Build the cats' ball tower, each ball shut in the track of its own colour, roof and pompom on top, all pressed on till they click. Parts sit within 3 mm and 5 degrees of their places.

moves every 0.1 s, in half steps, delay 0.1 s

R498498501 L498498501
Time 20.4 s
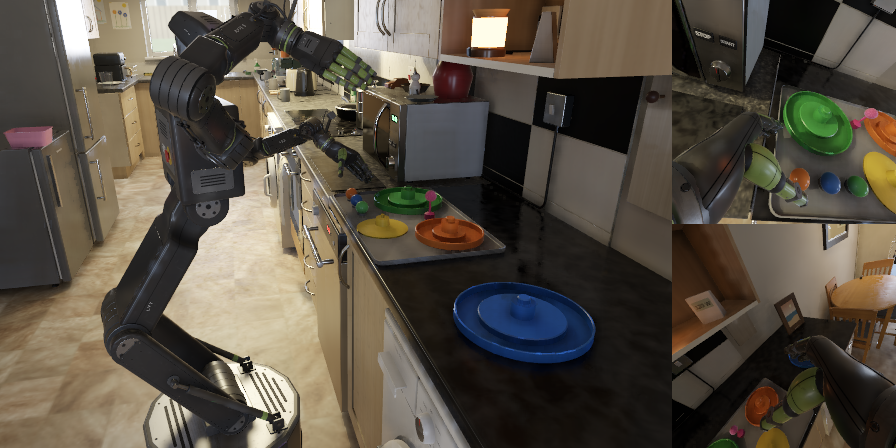C523 R511528527568561541552500415096t515488623i521606624m504606625r487607622l472604602e435527465 L514616639527564428416478450096t515512623i521394624m504394625r487393622l472396602e416609691

L499474498
L498436491
L498418477
L496422462
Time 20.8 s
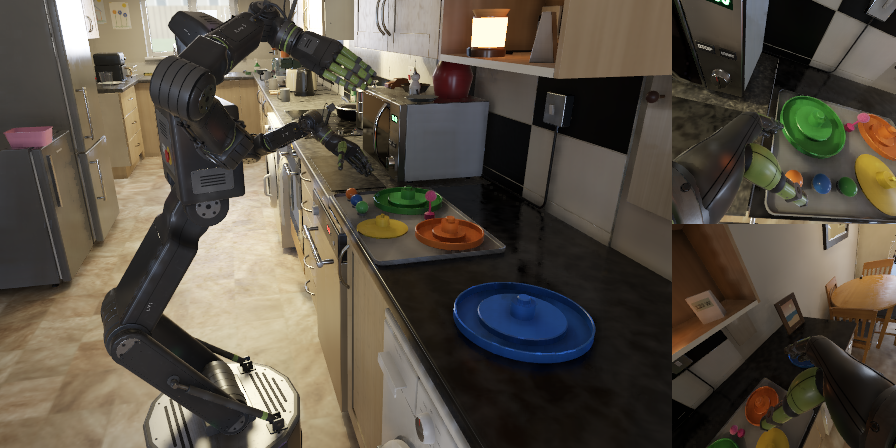C523 R511528528568561541552500415096t515488623i521606624m504606625r487607622l472604602e435527465 L514606637527563428416478450096t515512623i521394624m504394625r487393622l472396602e420605692

L497448466
L498478485
hold
hold
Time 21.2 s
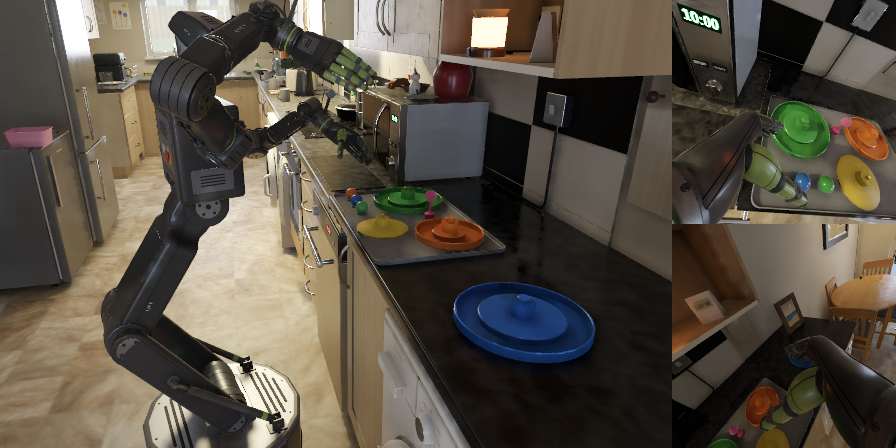C523 R511528527568561541552500415096t515488623i521606624m504606625r487607622l472604602e435527465 L514599632527564428416478450096t515512623i521394624m504394625r487393622l472396602e425602691

hold
hold
L498496501
hold
hold
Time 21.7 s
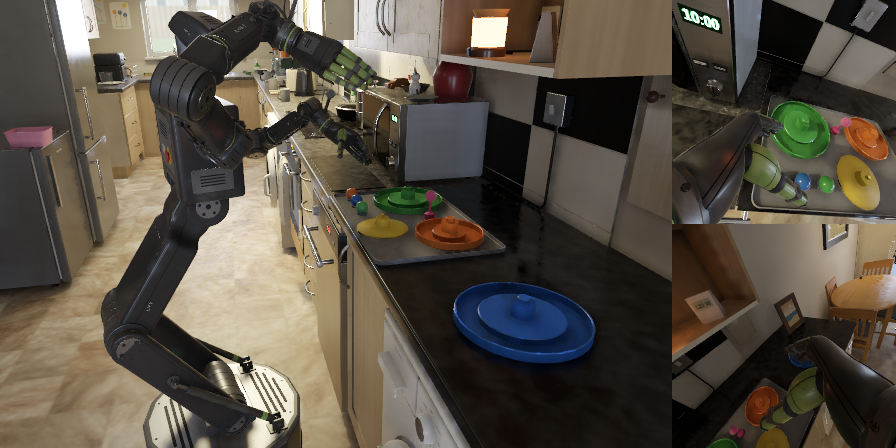C523 R511528527568561541552500415096t515488623i521606624m504606625r487607622l472604602e435527465 L514599632527564428416478450096t515512623i521394624m504394625r487393622l472396602e425602691

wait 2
Li501500500r500511501l500502501
Li502500500m501500500r500542494l502524507
Li502500500m502500500r502564467l506554496
Lr503551448l507561468
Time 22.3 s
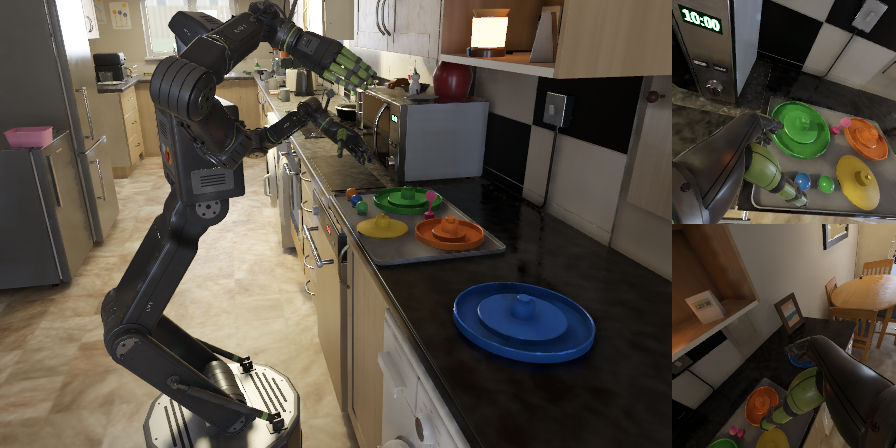C523 R511528527568561541552500415096t515488623i521606624m504606625r487607622l472604602e435527465 L514599632527564428416478450096t515512623i523395624m505394625r488437614l474422609e425602691

Lr502524456l504538454
Lr501504479l502512463
Ll500500483
L498498501r500499495l501500494
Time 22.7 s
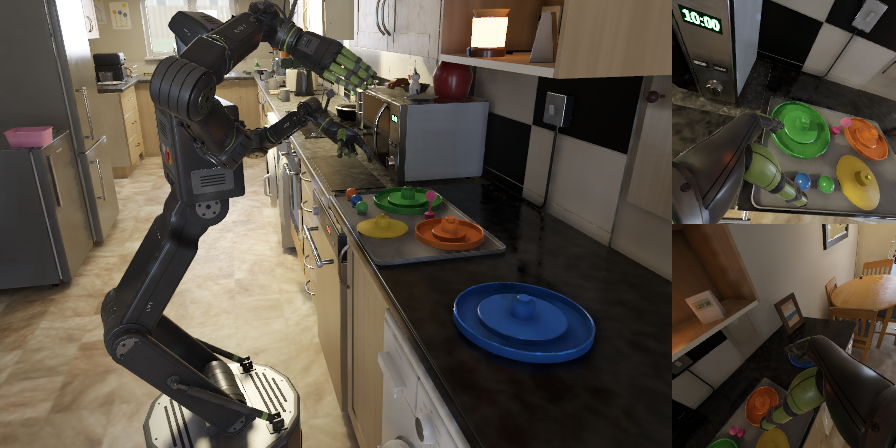C523 R511528527568561541552500415096t515488623i521606624m504606625r487607622l472604602e435527465 L514599632527564428416478450096t515512623i523394624m506394625r490461571l479461562e425602691

hold
L497496495496502499500r500500498
L495494486492504498500r500500499
L494492476488508499500e501502498
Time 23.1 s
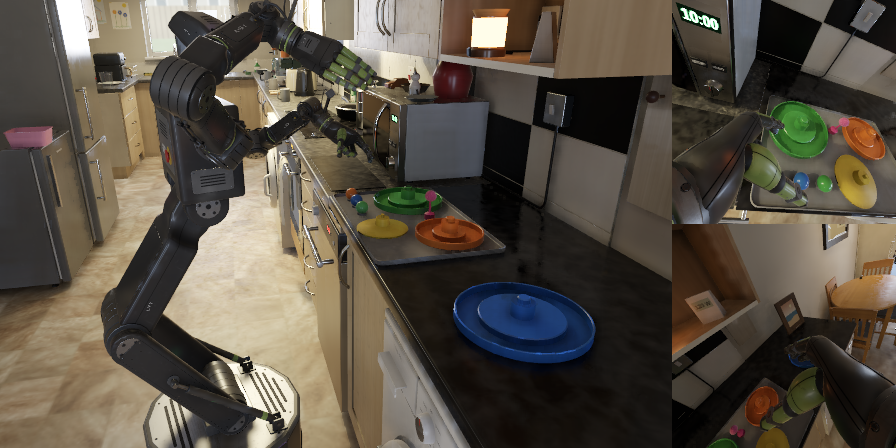C523 R511528527568561541552500415096t515488623i521606624m504606625r487607622l472604602e435527465 L514598631526561425415477452096t515512623i523394624m506394625r490460567l479461559e424602691

L493488465484510498500
L491482456478512496500e501502498
L489478449472514497500e499500502
L485472446466516497500e500500500
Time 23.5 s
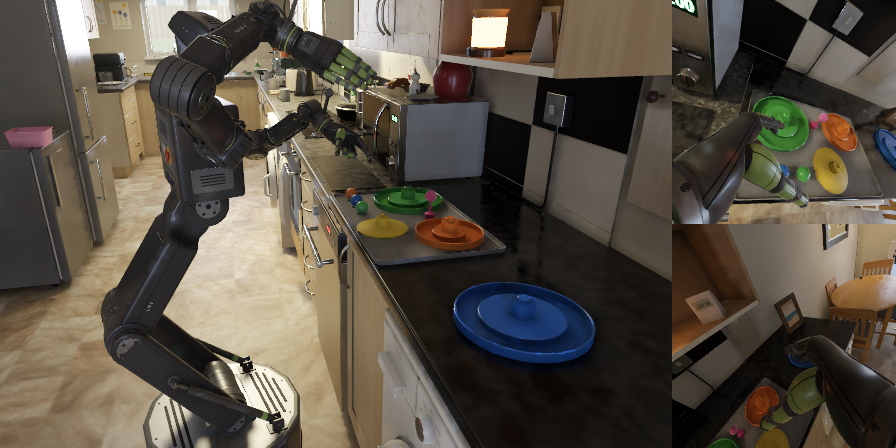C523 R511528527568561541552500415096t515488623i521606624m504606625r487607622l472604602e435527465 L512594621520548415411473464096t515512623i523394624m506394625r490460566l479461559e425602691

L483464441459516497500e501504498
L479456440455516498500e501504496
L478448442451516499500e501506496
L479440449446514500500e501506496
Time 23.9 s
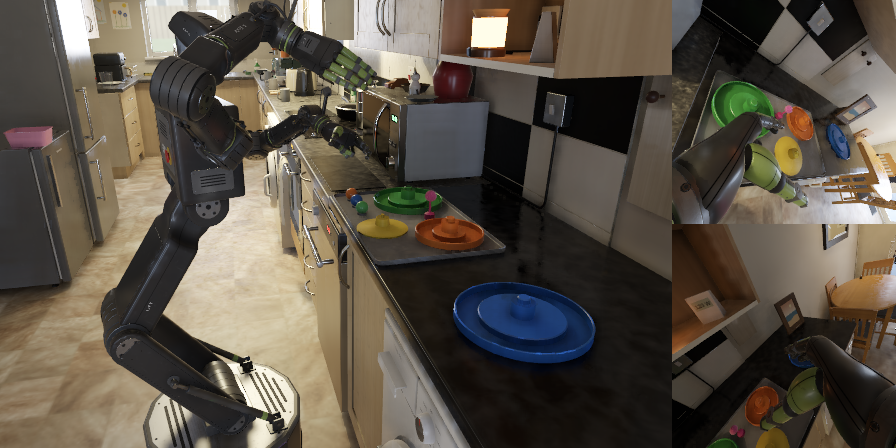C523 R511528527568561541552500415096t515488623i521606624m504606625r487607622l472604602e435527465 L508584607509517402407465485096t515512623i523394624m506394625r490460566l479461559e425603690

L478434457439512502500e499506496
L481430470436510508500e499506496
L490428485431508510500e501506496
L498430499428502514500e502508494
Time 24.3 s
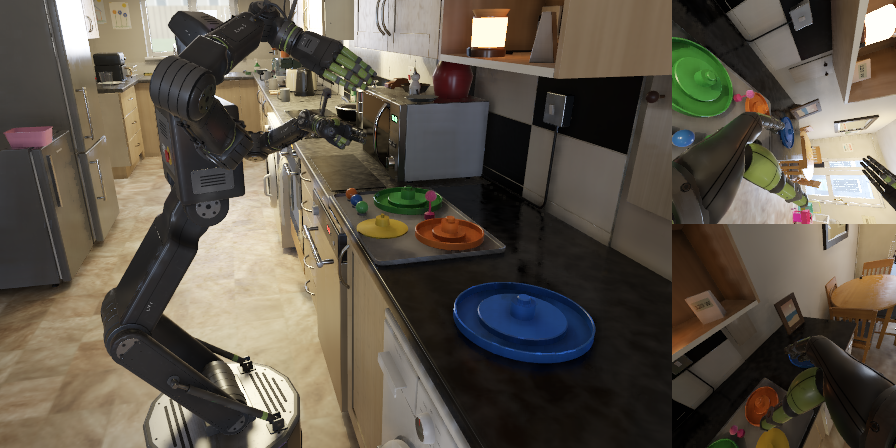C523 R511528527568561541552500415096t515488623i521606624m504606625r487607622l472604602e435527465 L505567599502470405409460511096t515512623i523394624m506394625r490460566l479461559e425604689

L508434515426498520500e502506494
L519444530425494525500e502508492
L534456544423490531500
L541474555422486537500e506506491
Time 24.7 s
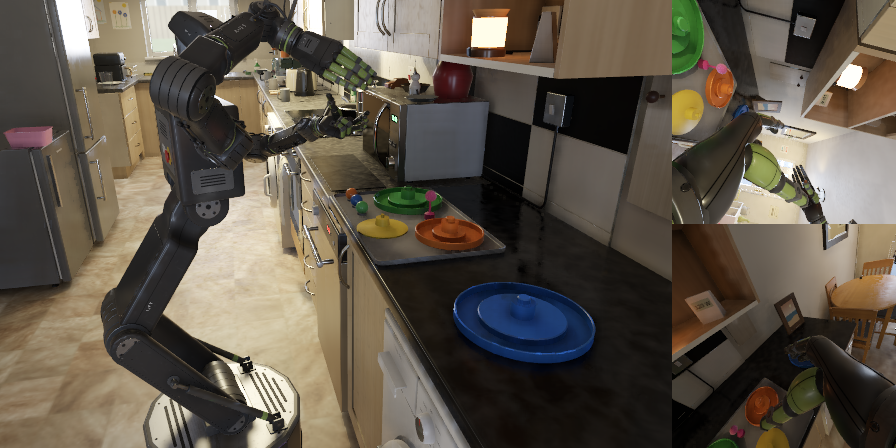C523 R511528527568561541552500415096t515488623i521606624m504606625r487607622l472604602e435527465 L510553606516425436416456531096t515512623i523394624m506394625r490460566l479461559e426606687

L550490561420484545500e511502490
L554508560420486551500e516500488
L556524552415490556500e523496483
L554532539410494559500e535490478
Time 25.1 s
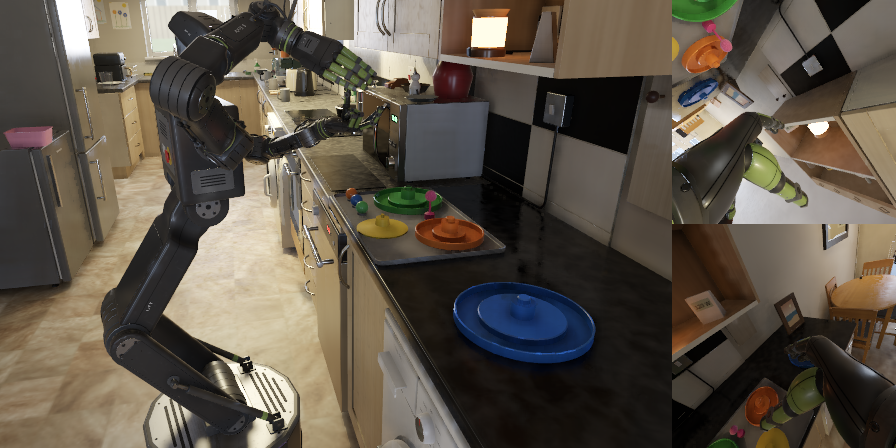C523 R511528527568561541552500415096t515488623i521606624m504606625r487607622l472604602e435527465 L523554621551414492429453552096t515512623i523394624m506394625r490460566l479461559e429606685

L547540519404498563500e545484473
L535544493400500564500e552476468
L520542470403502561500e555468463
L508540456408502556500e553464465
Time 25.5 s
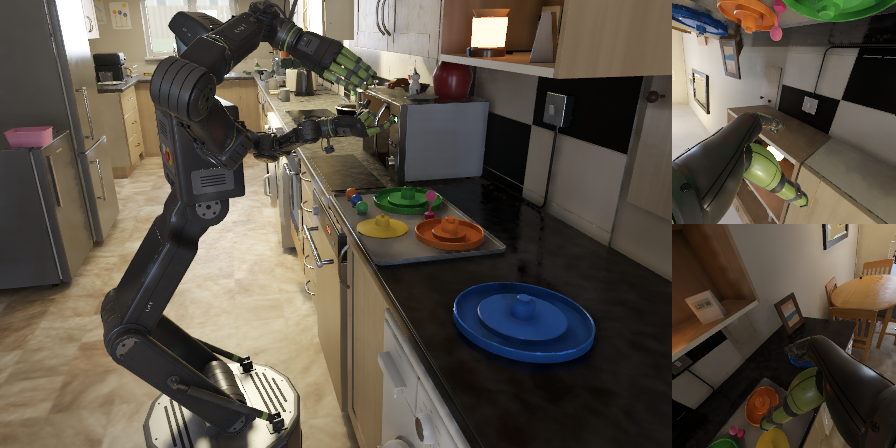C523 R511528527568561541552500415096t515488623i521606624m504606625r487607622l472604602e435527465 L533565622582461541447474581096t515512623i523394624m506394625r490460566l479461559e440601678

L495538451416498552500e549462465
L484536450424494550500e542462468
L478536453431490548500e536462473
L473538462440486544500e531462475
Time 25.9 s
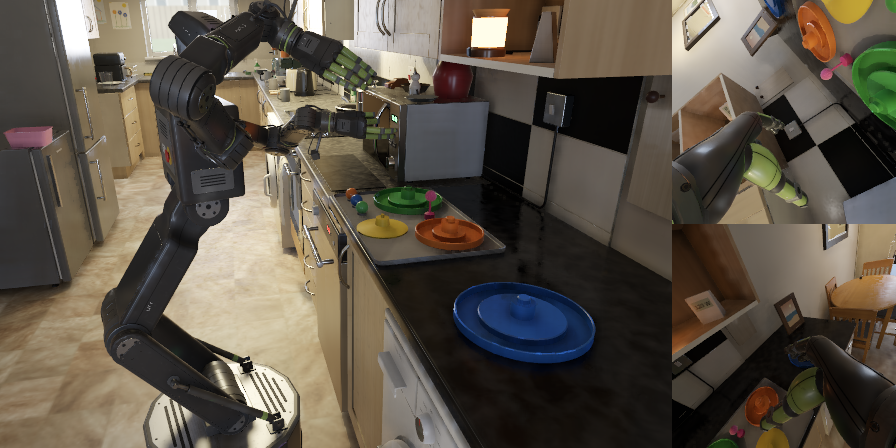C523 R511528527568561541552500415096t515488623i521606624m504606625r487607622l472604602e435526465 L531577611584521550448505585096t515512623i523394624m506394625r490460566l479461559e449593671

L471538469447482542500e526464480
L468534479454480541500e521464485
L468532489460476539500e518464488
L468530496465474536500e515466490
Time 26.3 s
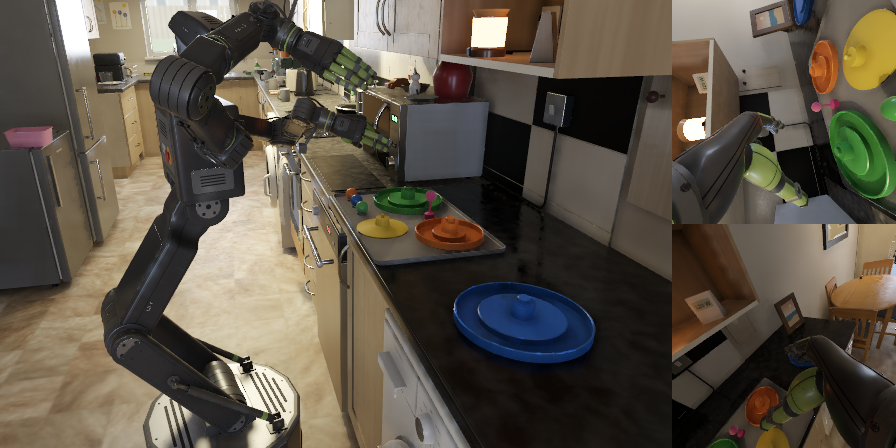C523 R511528527568561541552500415096t515488623i521606624m504606625r487607622l472604602e435526465 L524587606564562546433515572096t515512623i523394624m506394625r490460566l479461559e454585668

L469528500473472532500e512468493
L470522504478474527500e510470494
L473518507481474524500e507476496
L475514508484476521500e505482497
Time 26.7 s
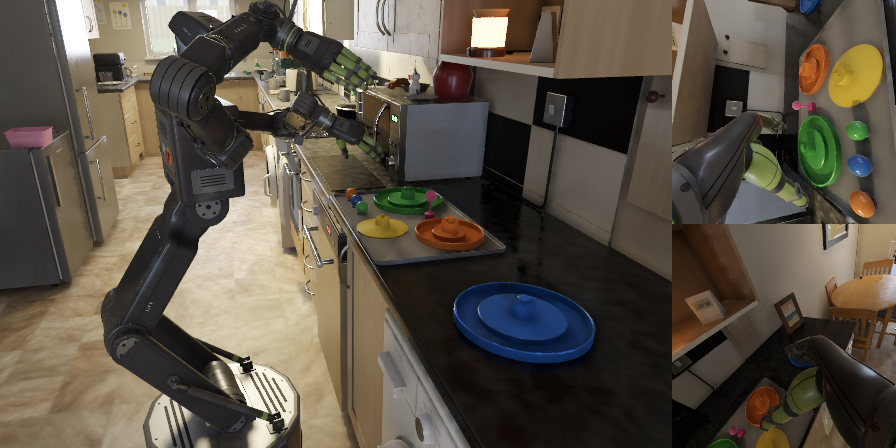C523 R511528527568561541552500415096t515488623i521606624m504606625r487607622l472604602e435527465 L517593606539581543417511554096t515512623i523394624m506394625r490460566l479461559e456579667

L478508506487480517500e505480497
L481508507490482514500e505482495
L486506507493486511500e503490497
L488502505496490507500e503490495
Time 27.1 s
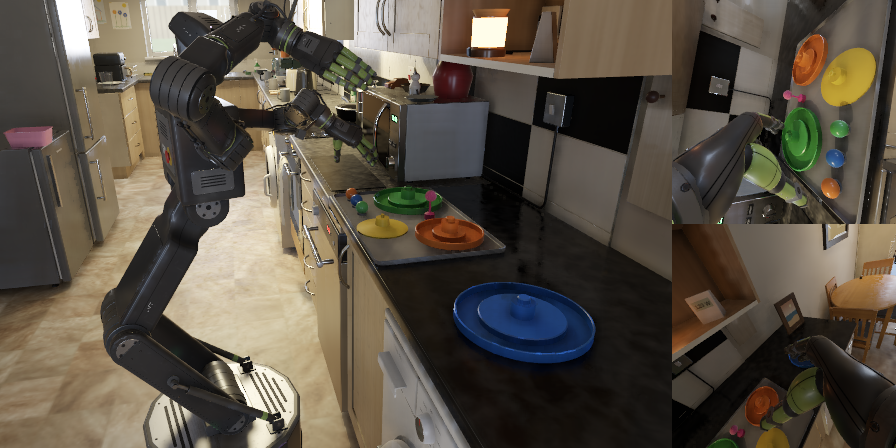C523 R511528527568561541552500415096t515488623i521606624m504606625r487607622l472604602e435527465 L513596607525588541410506543096t515512623i523394624m506394625r490460566l479461559e456577667

hold
hold
hold
hold
L498520506t500495501i500508501m500506500
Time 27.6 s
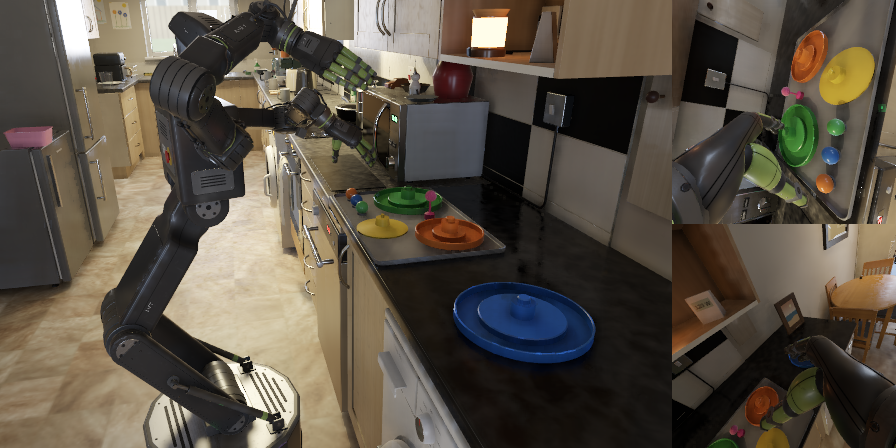C523 R511528527568561541552500415096t515488623i521606624m504606625r487607622l472604602e435527465 L512596607521589541408504540096t515512623i523394624m506394625r490460566l479461559e457575667

L500544508t500488501i500515501m500512500
L501560511498498499500t500488501i501514501m500512500
L502564509t500487500i501511500m500512500
L500558506t500488500i500504500m500512500
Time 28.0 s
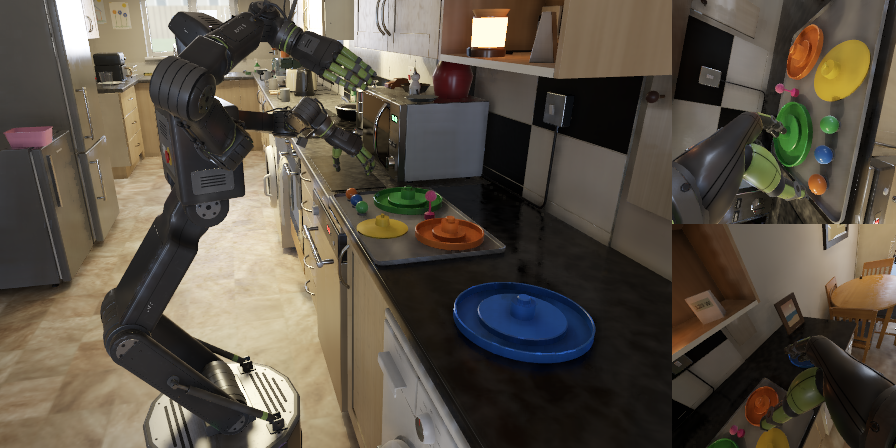C523 R511528527568561541552500415096t515488623i521606624m504606625r487607622l472604602e435527465 L512606609521589540408504539078t515500624i524409626m506406625r490460566l479461559e454583669

L499542504t500494500i500504500m500506500
L498522501t500494500i500504500m500505500
Lt500496500i500502500m500501500
L498498501t500486499i499506500m500506499r500500497l500499498
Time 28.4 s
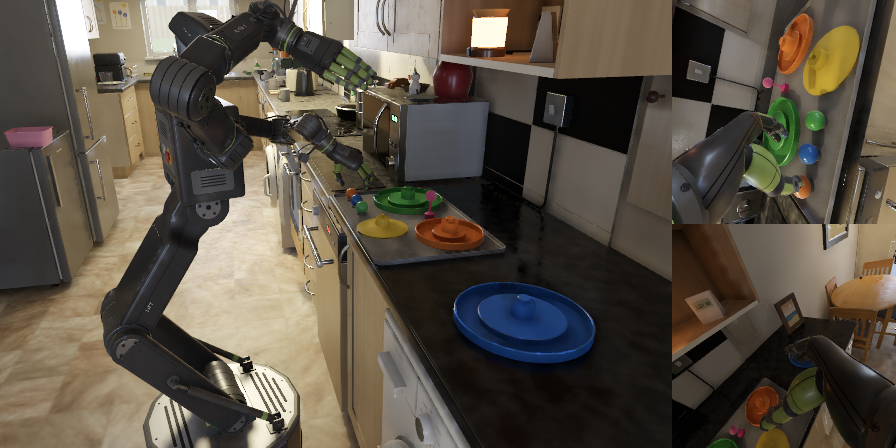C523 R511528527568561541552500415096t515488623i521606624m504606625r487607622l472604602e435527465 L513614609521589540408504539061t515491624i524415626m506415625r490460566l479461559e453586669

Lt500496500i500502500m500503500r500500499l500499500
L499500502t500501500i500499500m501500500l500500501
L503514503t500507501i500499500m500499501r500500501
L507530506t500505500m500499500r500500501
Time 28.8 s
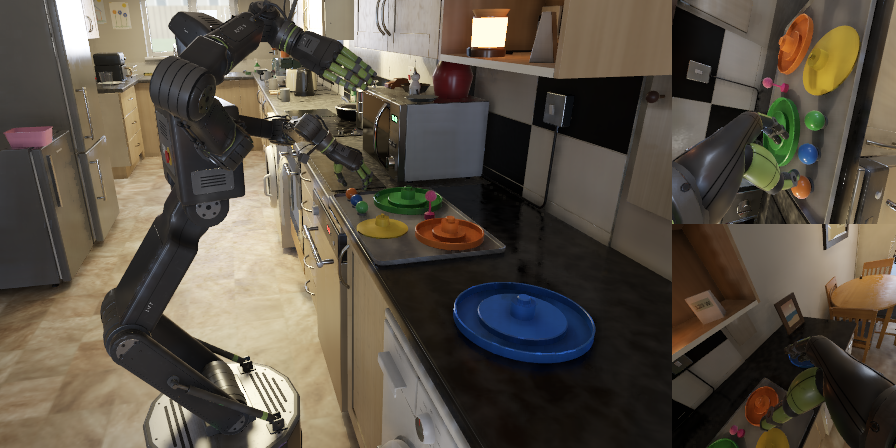C523 R511528527568561541552500415096t515488623i521606624m504606625r487607622l472604602e435527465 L513615609521589540408504539054t515486624i524417626m506417625r490460565l479461559e453587670

L507538506t500502500i500501500
L503538505
L501534504
L499528502e496508501
